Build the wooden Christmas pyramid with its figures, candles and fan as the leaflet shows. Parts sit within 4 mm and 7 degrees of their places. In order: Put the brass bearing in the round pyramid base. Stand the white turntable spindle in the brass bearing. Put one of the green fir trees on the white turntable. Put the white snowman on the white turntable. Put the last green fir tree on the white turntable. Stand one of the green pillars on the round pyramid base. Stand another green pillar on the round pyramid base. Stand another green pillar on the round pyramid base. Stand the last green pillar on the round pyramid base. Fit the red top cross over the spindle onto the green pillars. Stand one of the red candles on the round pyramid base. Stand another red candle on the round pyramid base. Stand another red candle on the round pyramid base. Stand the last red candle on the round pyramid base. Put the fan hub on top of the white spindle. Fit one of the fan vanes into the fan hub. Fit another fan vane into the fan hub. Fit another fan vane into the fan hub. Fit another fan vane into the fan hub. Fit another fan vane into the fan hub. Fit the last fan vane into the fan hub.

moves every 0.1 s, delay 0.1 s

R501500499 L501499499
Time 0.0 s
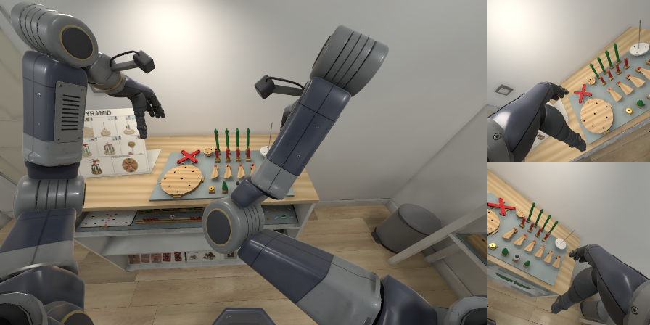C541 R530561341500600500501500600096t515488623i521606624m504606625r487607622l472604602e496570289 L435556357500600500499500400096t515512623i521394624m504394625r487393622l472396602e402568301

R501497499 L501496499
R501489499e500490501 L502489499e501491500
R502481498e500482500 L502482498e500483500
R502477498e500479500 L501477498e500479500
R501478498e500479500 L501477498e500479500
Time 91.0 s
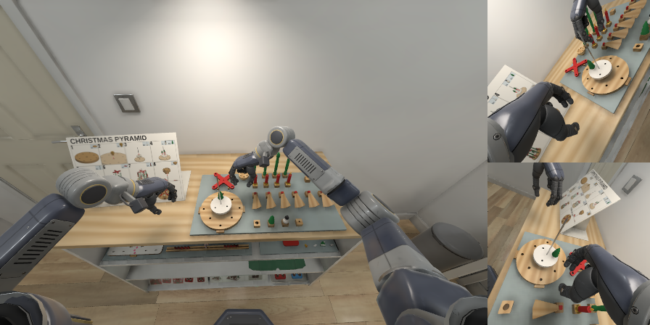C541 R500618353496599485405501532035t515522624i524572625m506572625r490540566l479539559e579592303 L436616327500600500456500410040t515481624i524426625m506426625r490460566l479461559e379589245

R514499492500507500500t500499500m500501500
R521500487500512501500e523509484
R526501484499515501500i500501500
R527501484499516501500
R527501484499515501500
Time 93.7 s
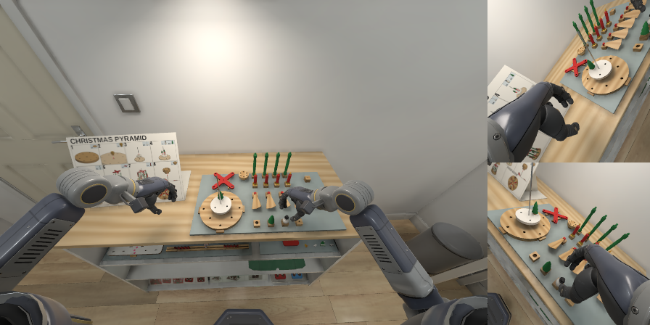C541 R541628327481598492459500591038t515521624i524574625m506574625r490540566l479539559e602617253 L436616328500600500456500410040t515481624i524426625m506426625r490460566l479461559e379589245

R502511498501500498500t500501500i500499500m500499500r500500499l501500500
R501513498502501498500t500505500i500497500m500497500r500500499l500500499
R501512498501501499500t500500501i500499500m500499500r500500501l500500501
R501511498t500505500i500497500m500497500r500500499l500500499
R501510499t500497500i500501500m500500501r500500501l500500501
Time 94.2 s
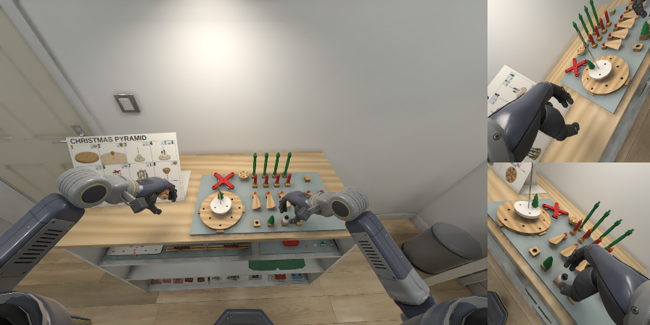C541 R542634327484598493460500592031t515525624i524571625m506571625r490540565l479539559e599619249 L436616328500600500456500410040t515481624i524426625m506426625r490460566l479461559e379589245

R500509499t500497500
R501507499m500501500
R501505499
hold
hold
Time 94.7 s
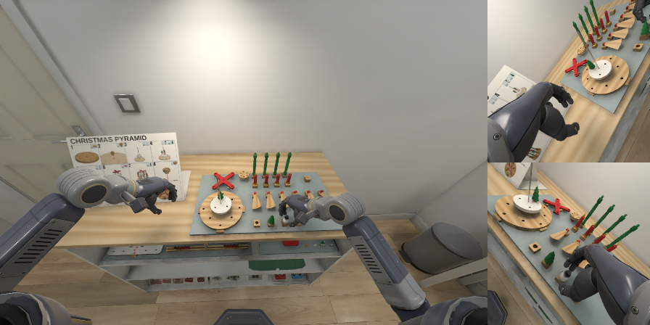C541 R542639327484598493460500592033t515523624i524572625m506571625r490540566l479539560e597621246 L436616328500600500456500410040t515481624i524426625m506426625r490460566l479461559e379589245

R500500499t500504500i500497500m500496500
Rt500505500i500496500m500495500
Ri500496500m500495500
Rt500504500i500496500m500495500
Rt500503500i500496500m500495500
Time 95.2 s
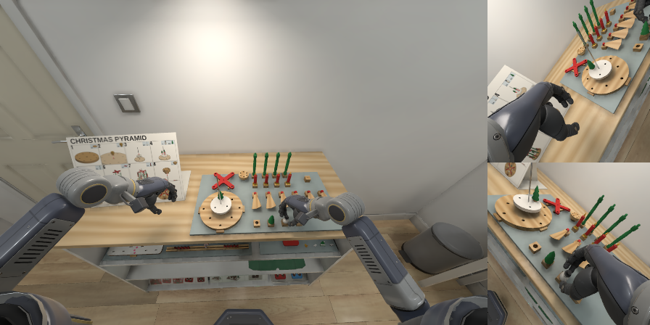C541 R542639327484598493460500592024t515527624i524568625m506566625r490540566l479539560e597621246 L436616328500600500456500410040t515481624i524426625m506426625r490460566l479461559e379589245

Rt500503500i500496500m500495500
Rt500503500i500496500m500495500
Rt500504500i500496500m500495500
Rt500504500i500496500m500499500
Rt500504500i500495500m500501500
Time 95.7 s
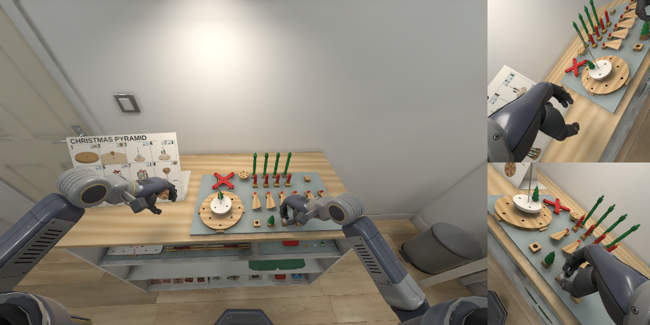C541 R542639327484598493460500592013t515532624i524561625m506560626r490540566l479539560e597621246 L436616328500600500456500410040t515481624i524426625m506426625r490460566l479461559e379589245

Rt500504500i500495500
Rt500504500i500495500
Rt500501500i500499500m500499500
Rt500504498i499499499m500496498r500500499l500500499
Rt501508497i499497498m500494497r500500497l500500497
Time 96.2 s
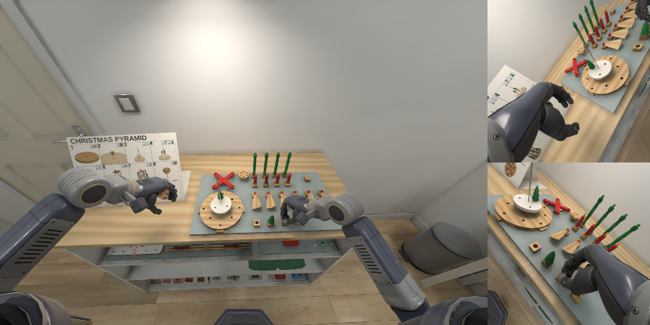C541 R542639327484598493460500592008t515536624i524557626m506561626r490540566l478539560e597621246 L436616328500600500456500410040t515481624i524426625m506426625r490460566l479461559e379589245

Rt501509497i499496498m500493497l501500497
Rr500500497
Rr500500497l501501498
R501498498l501500498
R501497499r500500497l500500498
